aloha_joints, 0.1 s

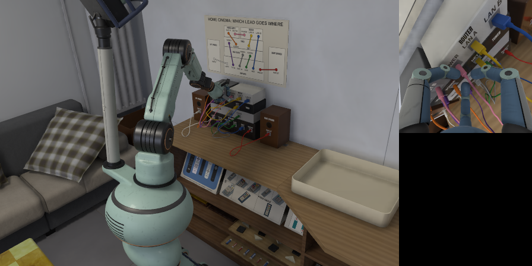R joints -28 38 88 -88 32 -86, 668 232 236, 76 -14 -63, -65 -18 -74, 22, tips 0 -19 133, 16 9 133, -16 9 133. Torso joints 277. Base. Camera -662 -915 923, 61 65 -45, 70 -71 -7
[-0.497, 0.658, 1.544, -1.528, 0.556, -1.502, 0.15, 0.000, -0.019, 0.133, 0.016, 0.009, 0.133, -0.016, 0.009, 0.133, 0.277, 0.000, 0.000, 0.000]

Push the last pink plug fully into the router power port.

[-0.498, 0.658, 1.544, -1.528, 0.556, -1.504, 0.15, 0.000, -0.019, 0.133, 0.016, 0.009, 0.133, -0.016, 0.009, 0.133, 0.277, 0.000, 0.000, 0.000]
